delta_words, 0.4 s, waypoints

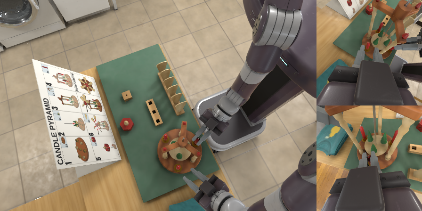R 119 824 164, -57 58 -57, -71 0 71, 13. L 82 775 29, -55 63 54, 70 0 71, 28. Camera 932, -4 94 35, 100 4 0

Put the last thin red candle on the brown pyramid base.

R down 11 tipaway 0 close 12 L right 0 tipaway 0
